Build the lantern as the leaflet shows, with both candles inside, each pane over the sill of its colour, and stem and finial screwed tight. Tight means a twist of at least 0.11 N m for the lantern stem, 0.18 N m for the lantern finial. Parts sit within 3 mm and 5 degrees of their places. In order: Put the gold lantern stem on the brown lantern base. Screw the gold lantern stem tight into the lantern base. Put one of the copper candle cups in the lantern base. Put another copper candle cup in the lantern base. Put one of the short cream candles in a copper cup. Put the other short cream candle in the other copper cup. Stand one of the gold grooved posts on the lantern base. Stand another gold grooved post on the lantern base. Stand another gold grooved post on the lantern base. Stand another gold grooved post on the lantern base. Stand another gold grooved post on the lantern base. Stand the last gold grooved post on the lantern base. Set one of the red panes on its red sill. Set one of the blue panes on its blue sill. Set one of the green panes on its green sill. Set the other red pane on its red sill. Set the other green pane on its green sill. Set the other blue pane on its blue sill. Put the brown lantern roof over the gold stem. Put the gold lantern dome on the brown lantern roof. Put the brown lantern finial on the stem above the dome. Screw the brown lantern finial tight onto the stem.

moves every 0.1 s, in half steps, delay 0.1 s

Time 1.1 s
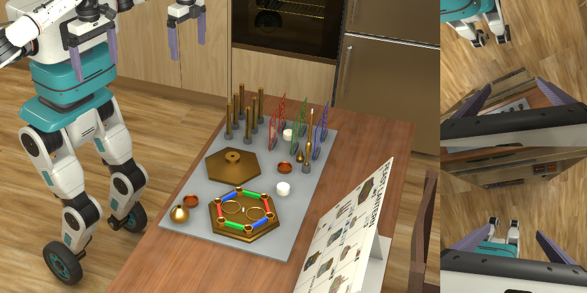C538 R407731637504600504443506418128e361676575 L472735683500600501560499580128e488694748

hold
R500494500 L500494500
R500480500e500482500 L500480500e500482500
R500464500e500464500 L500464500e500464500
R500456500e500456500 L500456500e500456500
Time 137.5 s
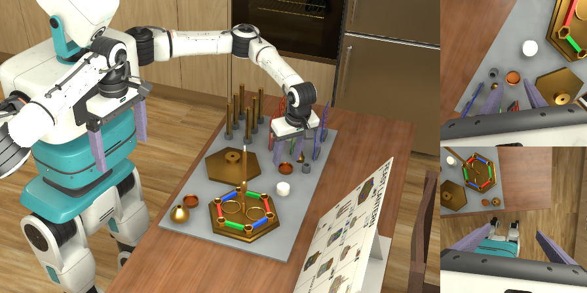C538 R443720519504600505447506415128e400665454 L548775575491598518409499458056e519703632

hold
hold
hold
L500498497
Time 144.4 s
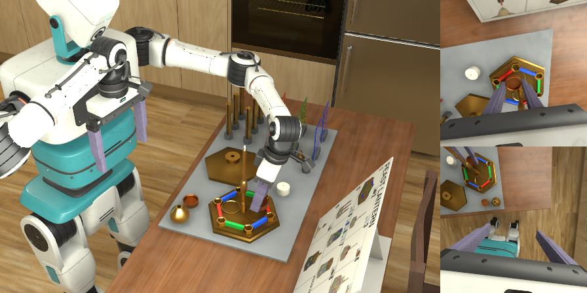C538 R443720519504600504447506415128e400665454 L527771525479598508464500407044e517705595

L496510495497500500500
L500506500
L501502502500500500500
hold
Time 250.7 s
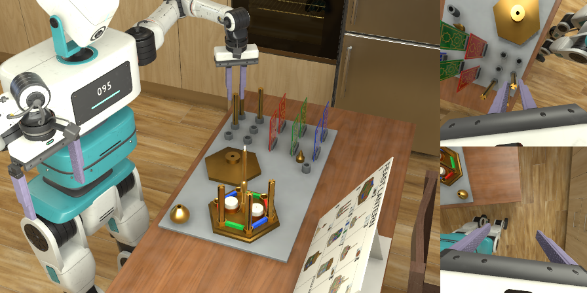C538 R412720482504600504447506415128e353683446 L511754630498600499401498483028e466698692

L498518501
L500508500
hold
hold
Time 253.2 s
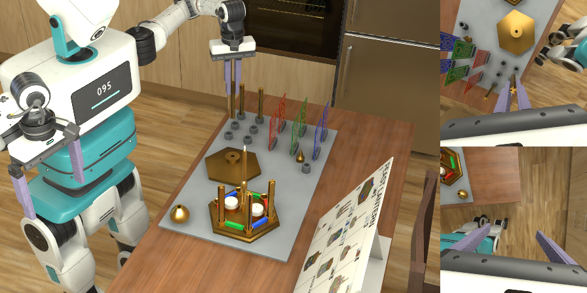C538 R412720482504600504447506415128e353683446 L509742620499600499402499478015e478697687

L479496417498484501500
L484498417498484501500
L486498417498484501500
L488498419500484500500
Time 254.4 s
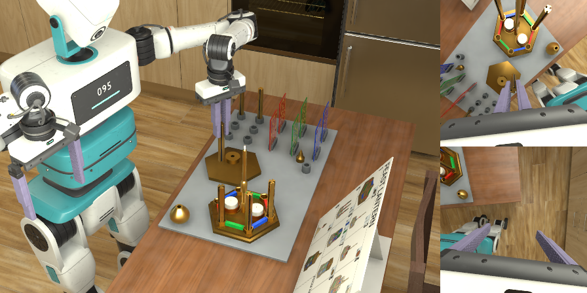C538 R412720482504600504447506415128e353683446 L501742562499600500417499444015e518694637

L492500418499490498500
L493498419
L495498428
L496500440
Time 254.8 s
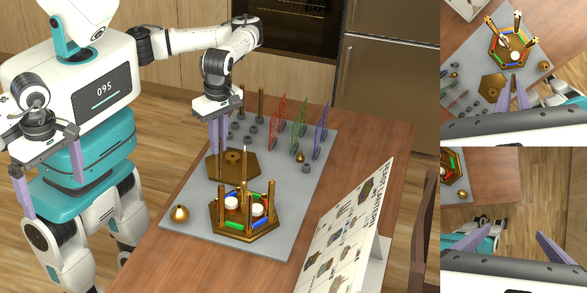C538 R412720482504600504447506415128e353683446 L500742544500600499422499437015e520690619

L497508454
L498518468
L499528483
L499534493
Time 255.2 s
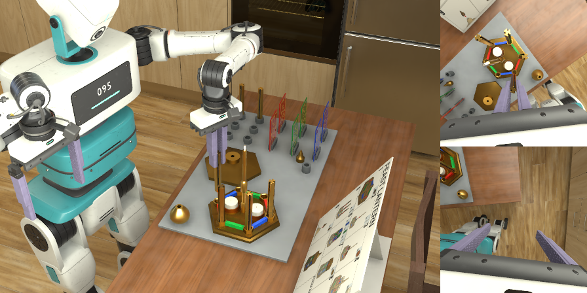C538 R412720482504600504447506415128e353683446 L499744534500600499422499437015e520690609

L499528498e500506500
L498518501
L500508500
L500502500
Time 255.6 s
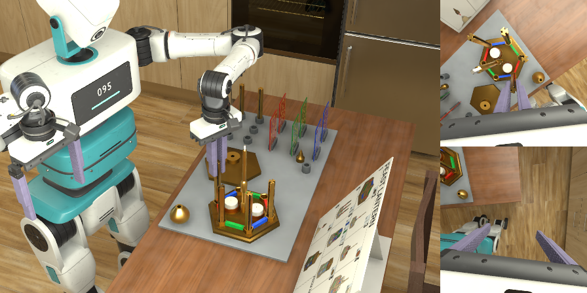C538 R412720482504600504447506415128e353683446 L499749533500600499422499438015e520692608

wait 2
L500500500
L500502500
L500506500
L500506500
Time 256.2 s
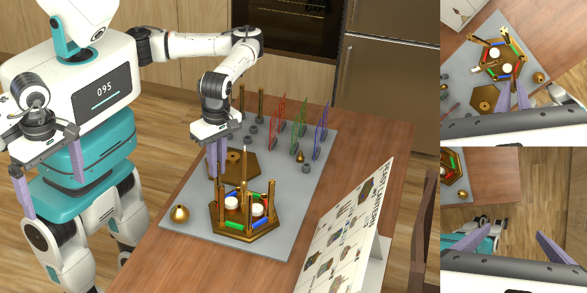C538 R412720482504600504447506415128e353683446 L499750533500600499422499438015e520693608

L500506500
L500506500
L498506501
L500506500
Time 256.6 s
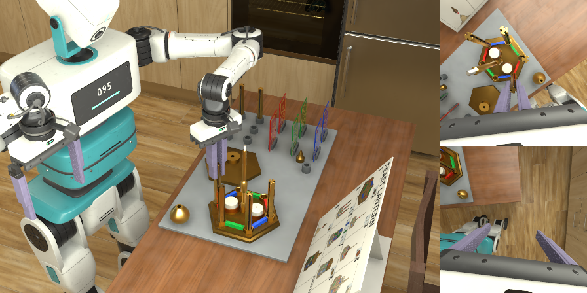C538 R412720482504600504447506415128e353683446 L499751533500600499422499438015e520693609

L501506502
L500506500
L500508500
L500508500
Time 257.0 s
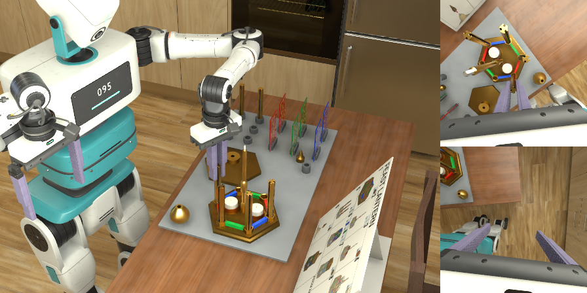C538 R412720482504600505447506415128e353683446 L499753533500600499422499438015e520694609

L501506502
L501506502500498500500
L500506500
L500508500
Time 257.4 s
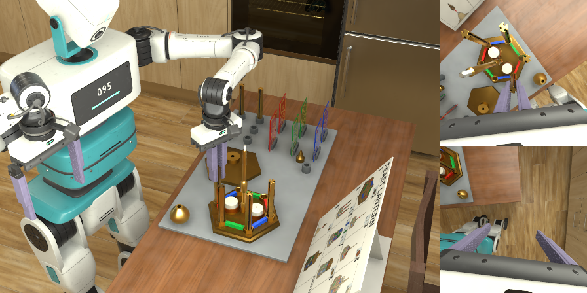C538 R412720482504600504447506415128e353683446 L499754533500600498422499437015e520695609

L500500500
hold
hold
hold
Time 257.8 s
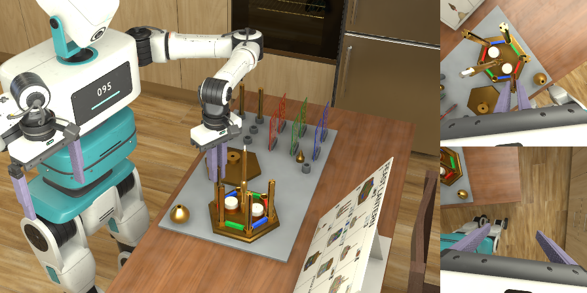C538 R412720482504600505447506415128e353683446 L499754533500600499422499437015e520695609

hold
hold
L500500500500500500515
L500500500500500500513
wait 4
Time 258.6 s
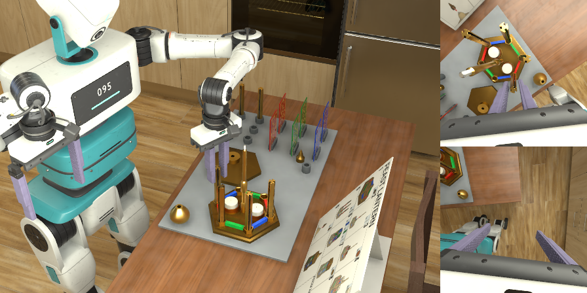C538 R412720482504600504447506415128e353683446 L499754533500600499422499437028e520695609

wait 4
L500492500
L499480498
L499462498
L500448500
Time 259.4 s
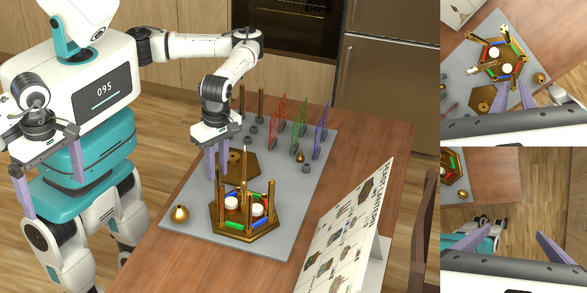C538 R412720482504600504447506415128e353683446 L499751533500600499422499437028e520694609

L502442503
L503444508
L507458519
L514474537e499476538
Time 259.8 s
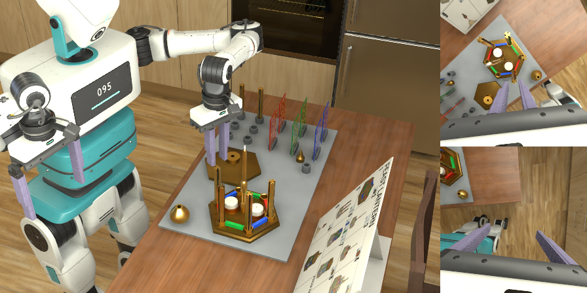C538 R412720482504600505447506415128e353683446 L499739534500600498422499437028e520688609

L518488557e499476561
L522496571500496500500
L527498580501490502500
L532500587501484502500
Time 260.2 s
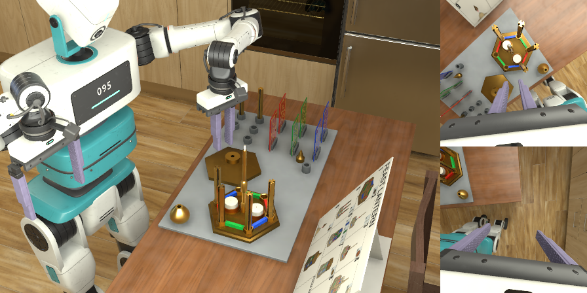C538 R412720482504600505447506415128e352683446 L503737545500600498423499436028e519685621

L533502588500482500500
L534502590502484499500
L534502590503484500500
L531502590501482502500
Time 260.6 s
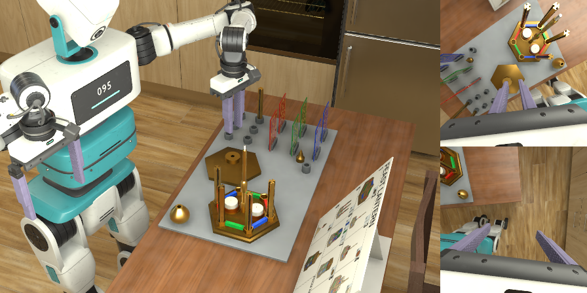C538 R412720482504600505447506415128e352683446 L512737567500600498433499426028e516688642

L529502589501482502500
L529502589503484500500
L530500588502484499500
L529498589502482499500
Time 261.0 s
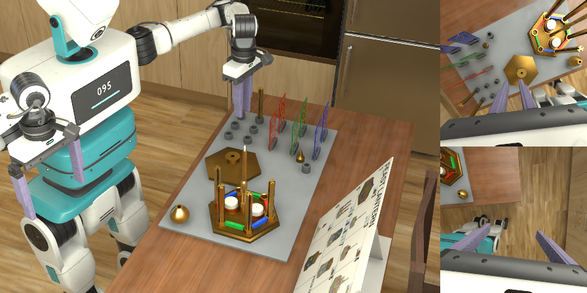C538 R412720482504600505447506415128e352683446 L519737587500600498443498418028e507692660

L529500589502482499500
L529502589502484499500
L529502589503484500500
L529500586501482502500
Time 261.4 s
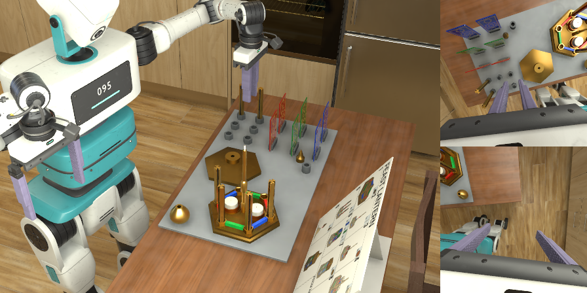C538 R412720482504600505447506415128e352683446 L525737605500600498453499412028e496695675

L529500586500482500500
L527502588502486499500e458516530
L525500582502492499500
L524498570
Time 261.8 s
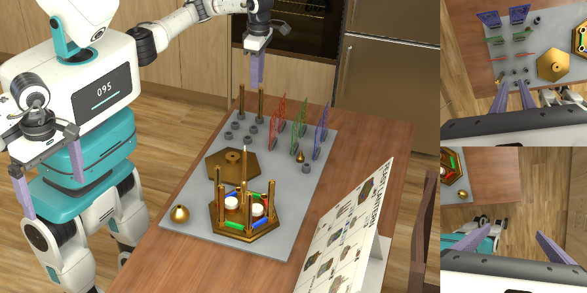C538 R412720482504600505447506415128e353683446 L532737625500600498464498407028e485698683

L519506554
L514520537
L507532519
L503538508
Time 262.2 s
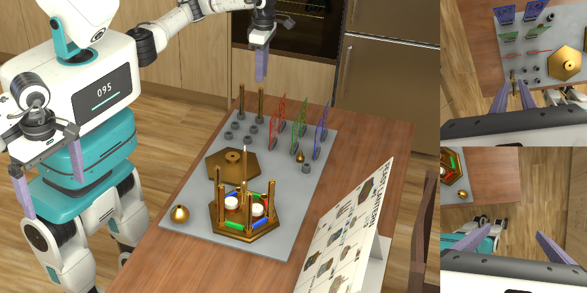C538 R412720482504600504447506415128e353683446 L536739637500600498465498406028e480699686

L501532502
L500520503
L500510500
L500502500
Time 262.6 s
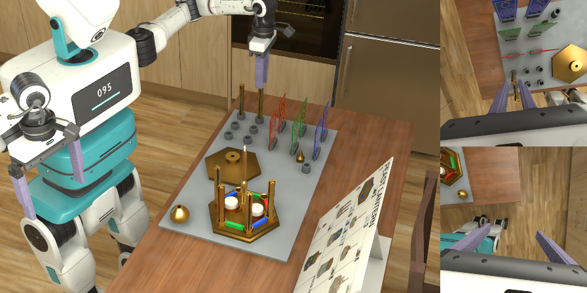C538 R412720482504600504447506415128e353683446 L536746638500600499465499406028e477699687

hold
hold
L500508500
Re502500499 L499518498e498508501
L499528498
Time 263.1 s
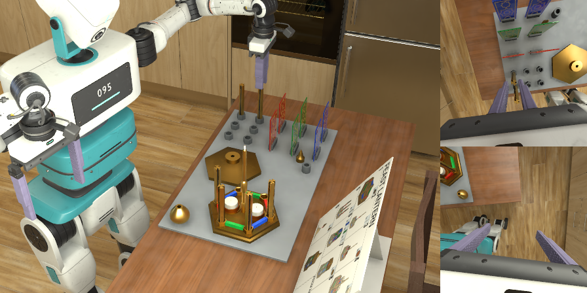C538 R412720482504600505447506415128e353683446 L536747638500600499465499406028e477699687

L502536499
L500542503
L498538501
L500528500
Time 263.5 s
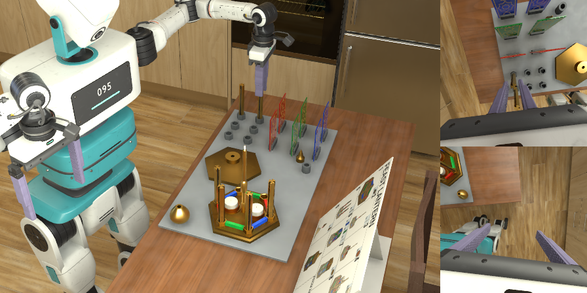C538 R412720482504600505447506415128e353683446 L536754638500600499465499406028e476700688

L502518499
hold
L500502500
hold
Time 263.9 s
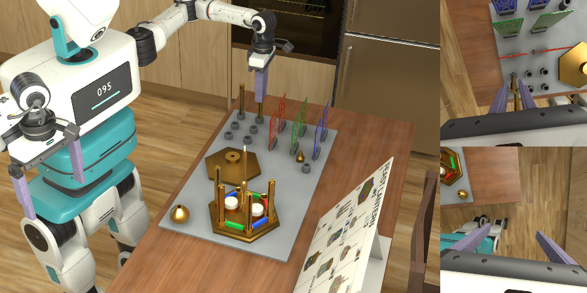C538 R412720482504600505447506415128e353683446 L536759638500600499465499406028e475700688

hold
L500500500500500500472
hold
hold
hold
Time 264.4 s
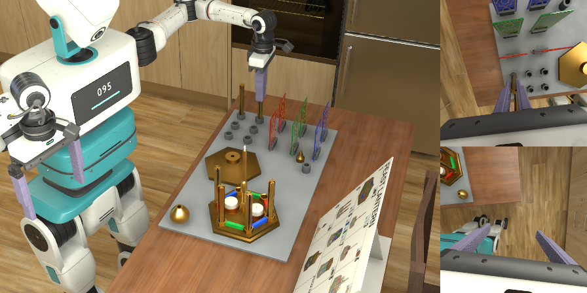C538 R412720482504600504447506415128e353683446 L536759638500600499465499406015e475700688

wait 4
L500492500
L498480501
L500464500
L502450499
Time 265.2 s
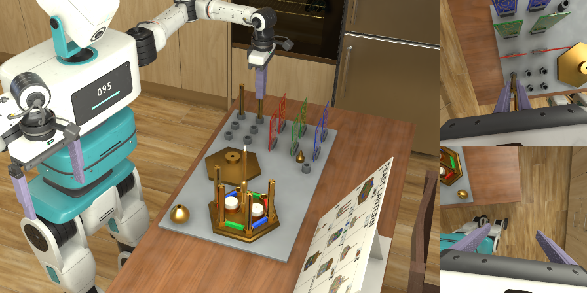C538 R412720482504600504447506415128e353683446 L536756638500600499465499406015e475700688

L501442494
L497442490
L489456476500498500500
L485474461501496502500
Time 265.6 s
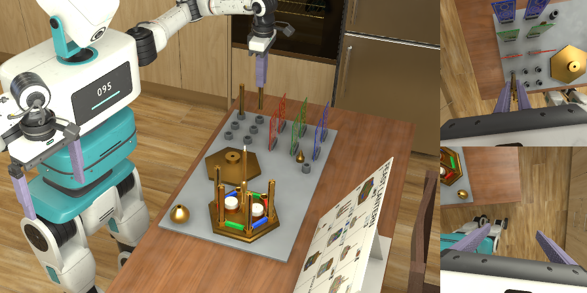C538 R412720482504600504447506415128e353683446 L536745637501600498465499406015e478699687

L479488443501492502500
L475496428500488500500
L472498421500484500500
L470498415498484501500
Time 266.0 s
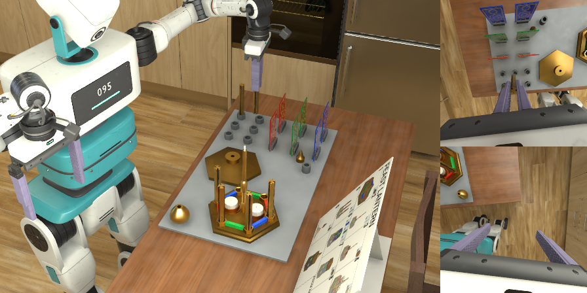C538 R412720482504600504447506415128e353683446 L532741625501600499471500404015e484698684

L472500415498484501500
L474500417498484501500
L475500416500484500500
L477502414500484500500e549484449
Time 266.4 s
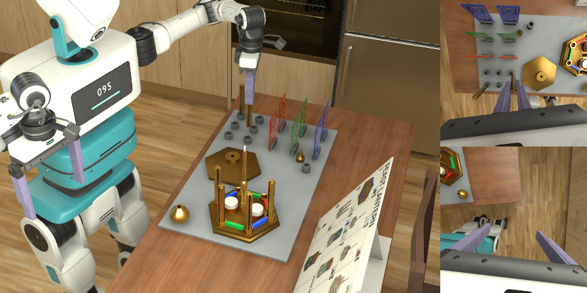C538 R412720482504600504447506415128e353683446 L525741605500600500485500401015e494696676

L484502414497484500500
L496500412497484500500
L507502414498484501500
L516500417500486500500
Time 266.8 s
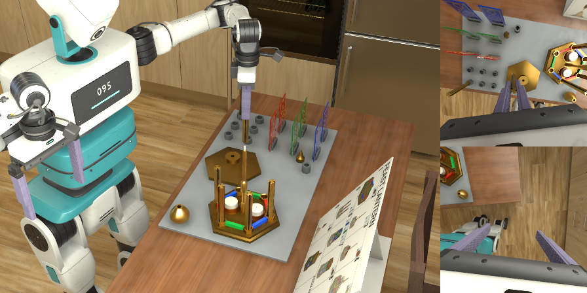C538 R412720482504600504447506415128e353683446 L523741589501600499496499400015e506693662

L521500416499486498500
L521500413499484498500
L521500413499484498500
L521500416499486498500e521486423
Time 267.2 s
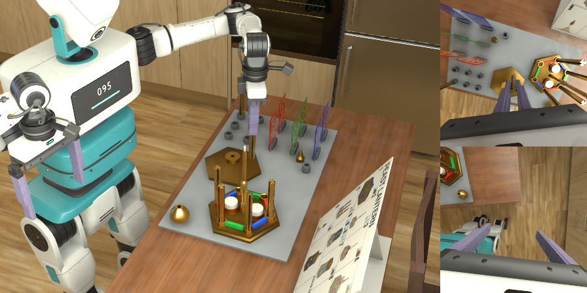C538 R412720482504600504447506415128e353683446 L528742568500600500509500400015e516691644

L519500417499490498500
L520498418499494498500
L518500425
L517502437
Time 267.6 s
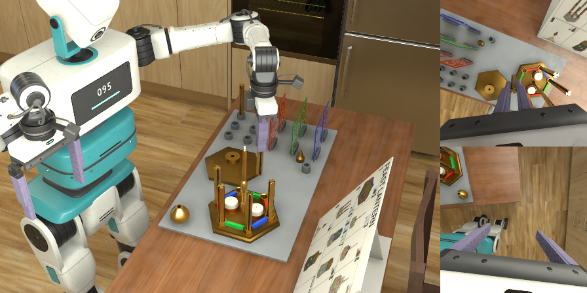C538 R412720482504600504447506415128e353683446 L532742550500600500516500401015e520689626

L513506452
L508514468
L503526485
L502534496
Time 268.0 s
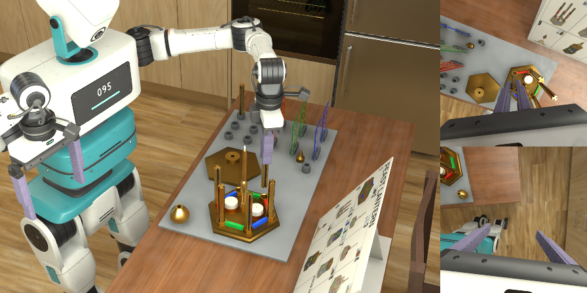C538 R412720482504600504447506415128e353683446 L535744540501600500516500401015e520689615

L500530500
L500518500
L500508500
hold
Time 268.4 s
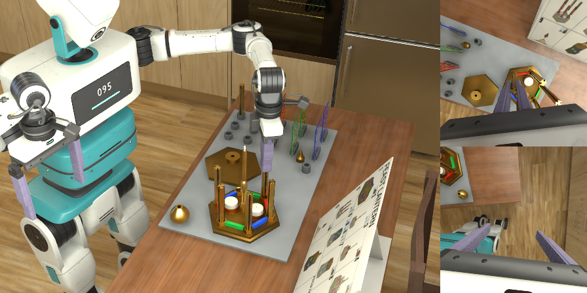C538 R412720482504600504447506415128e353683446 L535749540501600499516499401015e520692615

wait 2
L500502500
L500504497
L500506497
L500506497
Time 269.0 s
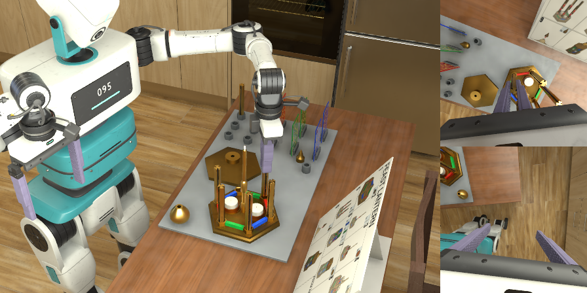C538 R412720482504600505447506415128e353683446 L535750540501600499516499401015e520692615

L500506500
L498506501
L500506503
L501506502
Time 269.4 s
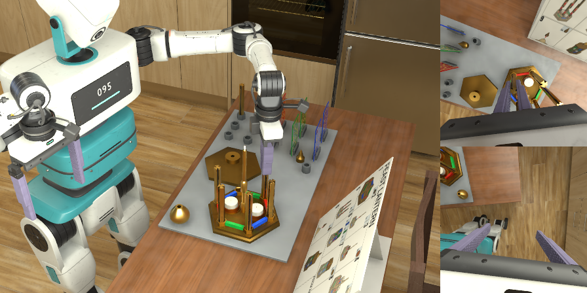C538 R412720482504600505447506415128e353683446 L535751540501600500516499401015e520693615

L500506500
L500508500
L500508500
L502506499
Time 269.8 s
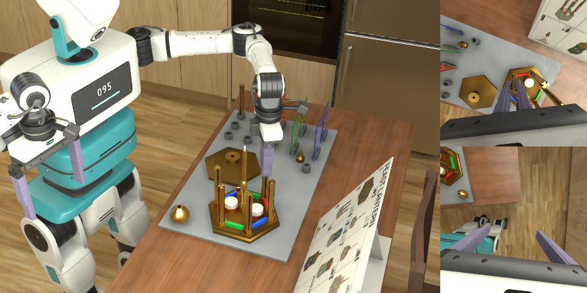C538 R412720482504600504447506415128e353683446 L535753540501600499516499401015e520693616

L502506499
L500506500
L500506500
L500506500
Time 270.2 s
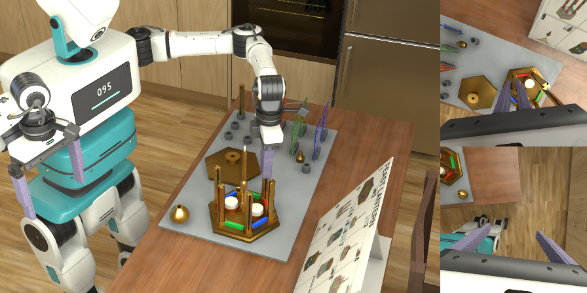C538 R412720482504600504447506415128e353683446 L535754540501600500516499401015e521694615

hold
L500500500
hold
hold
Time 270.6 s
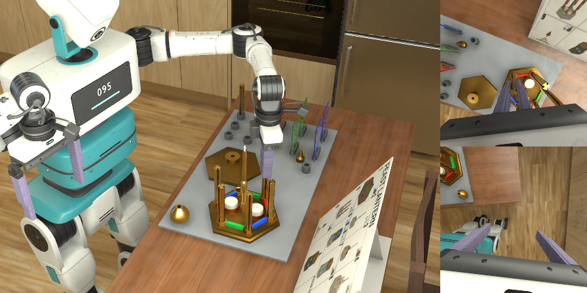C538 R412720482504600504447506415128e353683446 L535754540501600500516499401015e521694615

hold
hold
hold
L500500500500500500514
L500500500500500500513
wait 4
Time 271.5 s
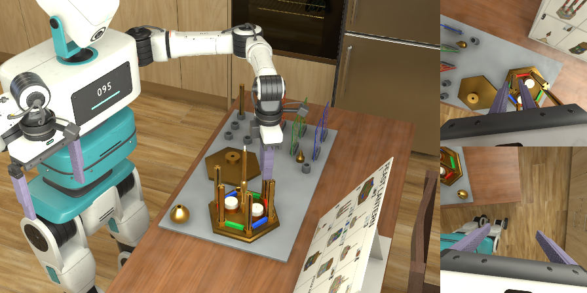C538 R412720482504600504447506415128e353683446 L535754540501600499516499401028e521694615

hold
hold
hold
L499502498
hold
L500500500
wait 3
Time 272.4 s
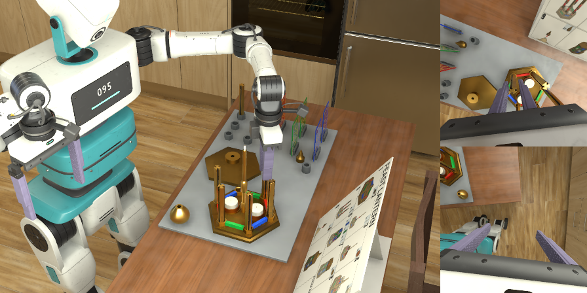C538 R412720482504600504447506415128e353683446 L535755540501600499516499401028e521694615

L502492499
L503482500
L501464502
L501450502
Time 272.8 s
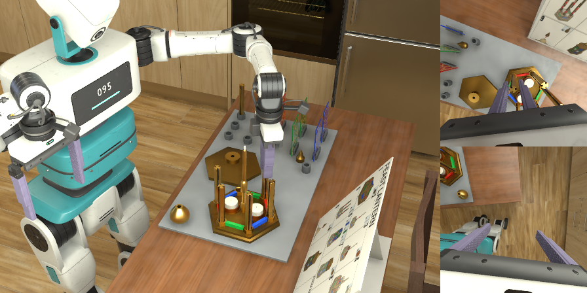C538 R412720482504600504447506415128e353683446 L535753540501600499516499401028e520693615

L500442503
L499444506
L498456517
L496472534
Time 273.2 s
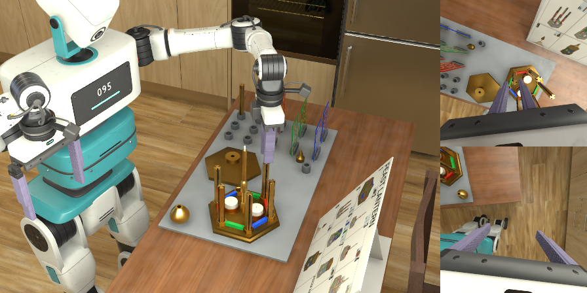C538 R412720482504600505447506415128e353683446 L535740541501600499515499401028e520688615

L493486553500502500500
L490496569500504500500
L488500583501510502500
L489500590501514502500
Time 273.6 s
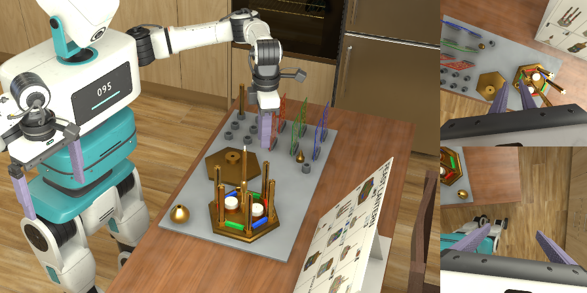C538 R412720482504600505447506415128e353683446 L533737553502600499513499401028e520688625

L487502591501516502500
L484502591501516502500
L487500591501516502500
L490498591501516502500
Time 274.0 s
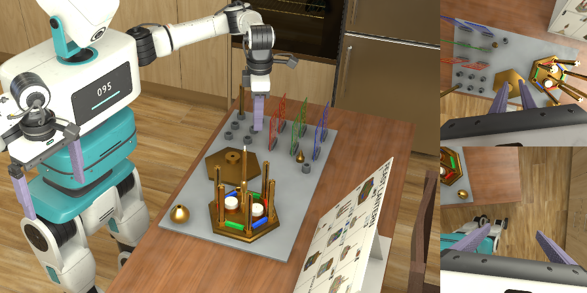C538 R412720482504600505447506415128e353683446 L530737573501600499501499400028e515690644

L490498591501516502500
L488502593501516502500
L490502591500516500500
L493500592500516500500
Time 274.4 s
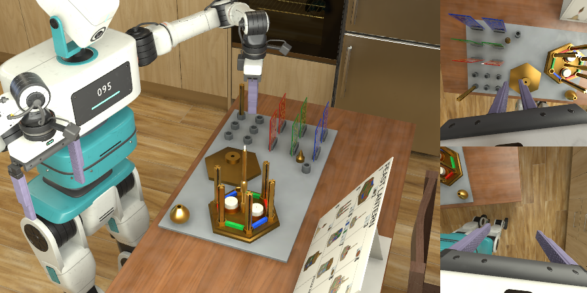C538 R412720482504600505447506415128e353683446 L528737591501600499490499401028e506693663

L493500592503516500500
L491500593503516500500
L489502594501516502500
L488502595501514502500
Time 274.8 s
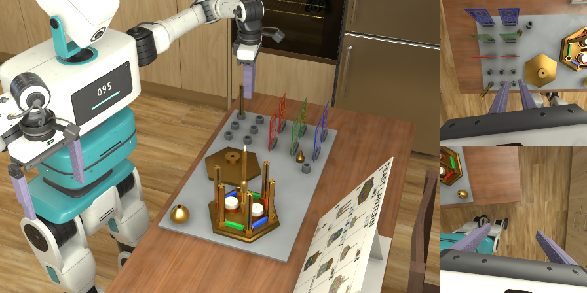C538 R412720482504600505447506415128e353683446 L525737613501600498476499403028e492696678

L488502593501514502500e430518544
L489502590500514500500
L491502580502510499500
L493502569e443490524
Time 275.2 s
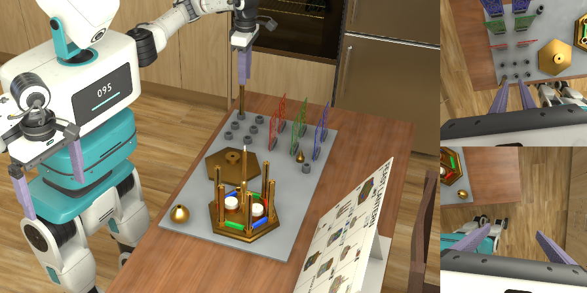C538 R412720482504600505447506415128e353684446 L522738633501600498466498406028e476700688

L495508552e451480518
Re498496501 L497518538e459480512
L498530524e466480508
L500536510
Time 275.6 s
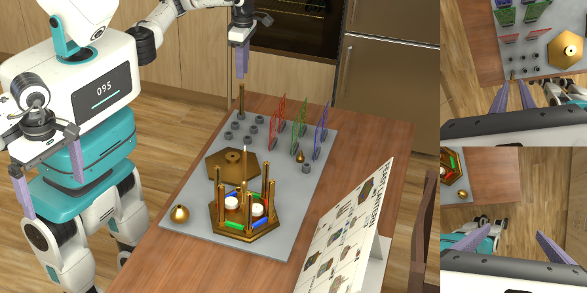C538 R412720482504600504447506415128e353683446 L521740643501600499465499406028e464698692

L500530503e487488503
Re502504499 L500518500
L500508500e499494498
hold
